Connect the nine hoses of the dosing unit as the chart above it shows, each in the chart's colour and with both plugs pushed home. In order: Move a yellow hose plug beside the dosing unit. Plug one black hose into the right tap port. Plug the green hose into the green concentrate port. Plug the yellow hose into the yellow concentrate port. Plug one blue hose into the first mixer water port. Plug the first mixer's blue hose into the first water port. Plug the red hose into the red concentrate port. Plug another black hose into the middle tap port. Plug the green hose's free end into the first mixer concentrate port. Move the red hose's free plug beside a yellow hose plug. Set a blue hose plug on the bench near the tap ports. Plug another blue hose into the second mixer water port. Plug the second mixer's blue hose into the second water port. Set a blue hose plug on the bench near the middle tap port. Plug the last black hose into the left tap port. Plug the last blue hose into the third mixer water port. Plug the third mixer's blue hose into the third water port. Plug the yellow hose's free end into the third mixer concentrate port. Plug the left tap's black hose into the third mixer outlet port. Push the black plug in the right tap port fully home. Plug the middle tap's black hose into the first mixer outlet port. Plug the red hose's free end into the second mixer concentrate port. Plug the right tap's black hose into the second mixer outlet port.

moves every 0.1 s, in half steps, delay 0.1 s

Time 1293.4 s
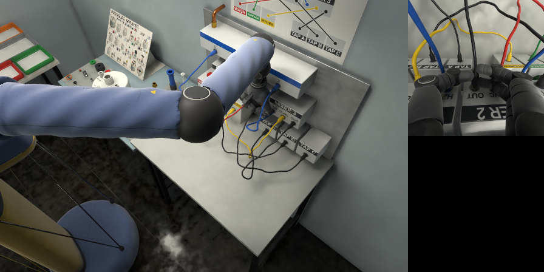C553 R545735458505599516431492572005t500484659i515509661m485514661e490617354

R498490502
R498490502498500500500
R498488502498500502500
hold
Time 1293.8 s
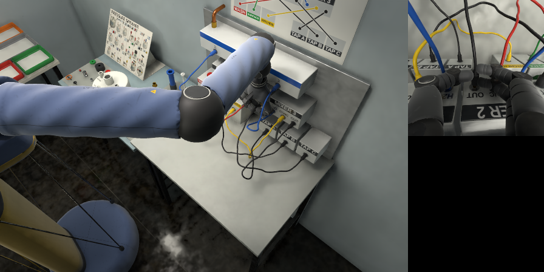C553 R545734458505599516431492572005t500484659i515509661m485514661e490617354

hold
R498492500
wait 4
R498492502
R498492502500500500500
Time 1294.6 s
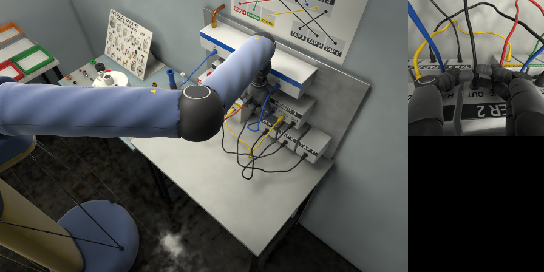C553 R545734458504599516431491572005t500483659i515509661m485514661e490617354

R498494502
R500494502500500498500
hold
hold
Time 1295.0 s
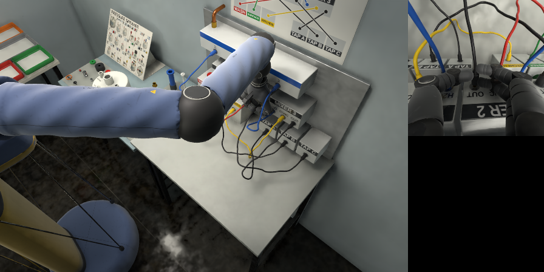C553 R545734459505599516431492572005t500483659i515509661m485514661e490617354

R498494504502502500500
hold
R498494502500500500500
hold
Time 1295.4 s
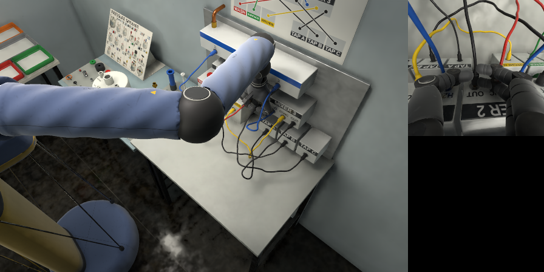C553 R545734459505598517432491573005t500483659i515509661m485514661e490617353

R500494502
hold
hold
hold
hold
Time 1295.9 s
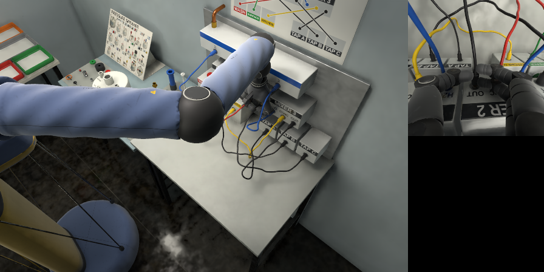C553 R545734459506598517432492573005t500483659i515509661m485514661e490617354

R496496500500500500500
R498494500t500506496i500497497m500495496
Rt500501498i500504498m500500498
R498492500t500498499i500508499m500503499
Ri500508499m500503499
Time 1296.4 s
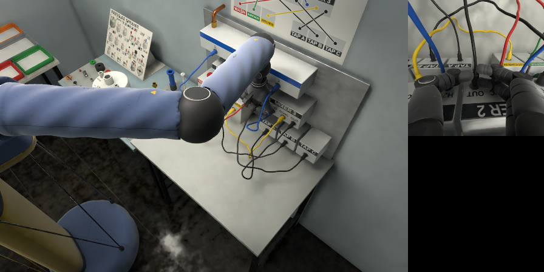C553 R545734459506598517432492573006t500483659i515510660m485514661e490617353

Rt500497501m500503500
Rt500499500i500502500
hold
hold
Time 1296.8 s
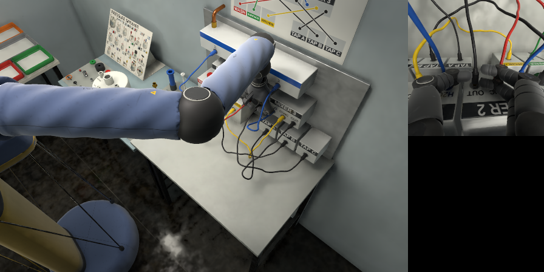C553 R545734459506598517432492573014t500481658i515518660m485517660e490617353

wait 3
R496496500
R496498500504500500500
R496500498506502500500
R496500496508502500500
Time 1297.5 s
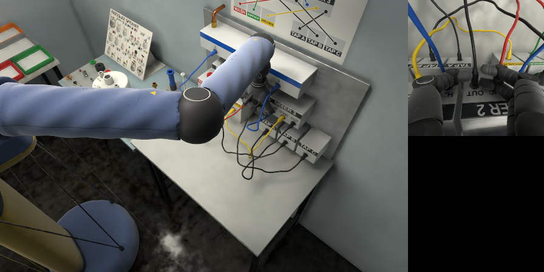C553 R545734459506598518432491573014t500481658i515517660m485517660e490618352

R494502496510502498500
R494504496510502498500
R494504498510504498500
hold
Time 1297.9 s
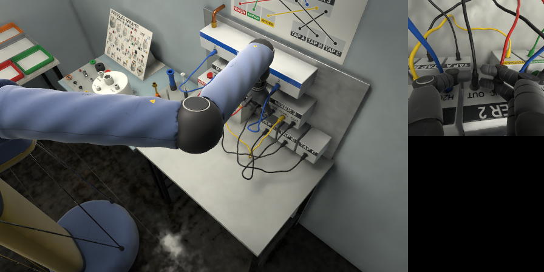C553 R545735459507597523433488573014t500481658i515517660m485517660e489619347

hold
hold
Rt500500501
hold
hold
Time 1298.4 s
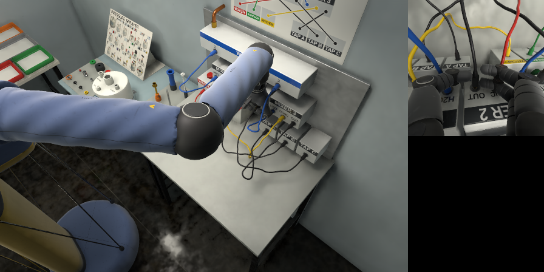C553 R545735459508596525434486574014t500481659i515517660m485517660e489620345

R496498500
R496500500
R498500502
R498502502
hold
R498496500t500500499
hold
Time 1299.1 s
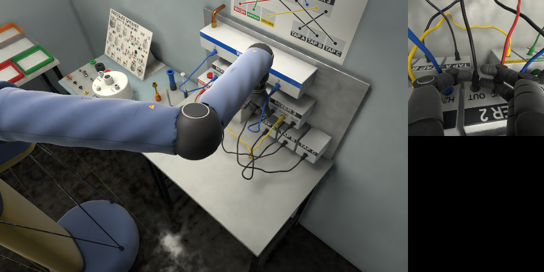C553 R545736459508596526434486574013t500481659i515517660m485517660e489621345

R496496500
R496496500
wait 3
R496498500t500505500i500496500m500495500
hold
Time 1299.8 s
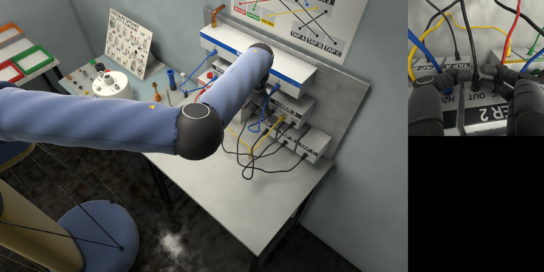C553 R545736459508596526434486574013t500481658i515517660m485517660e489620345

Rt500499500i500496500m500499500
Rt500498500i500496501
Ri500496500m500501499
Ri500495500
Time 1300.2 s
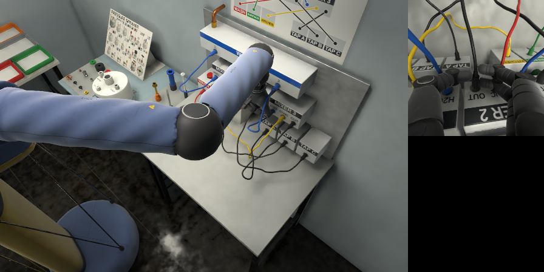C553 R545736459508596526434486574010t500481659i515512660m485516660e489621345

Ri500495500
Ri500495500
Ri500494500
Ri500494499
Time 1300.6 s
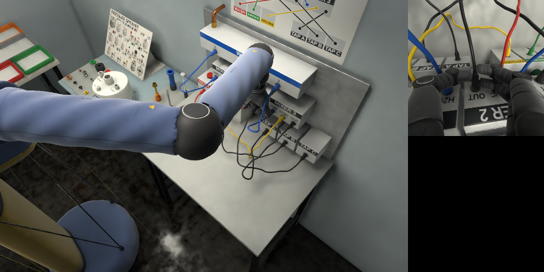C553 R545736459508596526434486574009t500481659i515509661m485516660e489621345

Rt500504499i500497498m500498500
Rt500509496i500494496m500494498
Rt500513493i500491494m500491496
R496498502t500510495i500492495m500493497
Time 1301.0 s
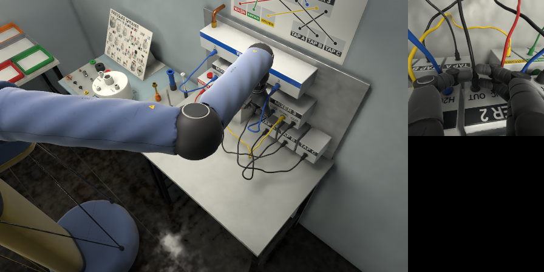C553 R545736459508596526434486574006t500482659i515507661m485515659e489621345

R496498502m500494497
hold
Rt500510495i500492495m500493497
Rt500511494i500491494m500492496
R498496502t500513493i500490494m500491496
R500494504
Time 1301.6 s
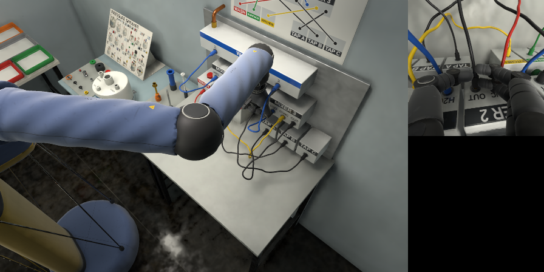C553 R545736459508596526434486574005t500483658i515507660m485515659e489621345

R498494504498502502500
R498492506
hold
R500492504498500500500
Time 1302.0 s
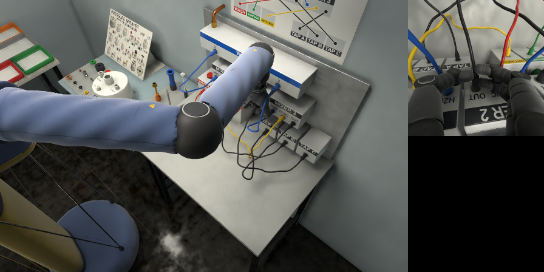C553 R545736459507597525435486575005t500484658i515507660m485515660e489621346

hold
R500492504500500500500
hold
hold
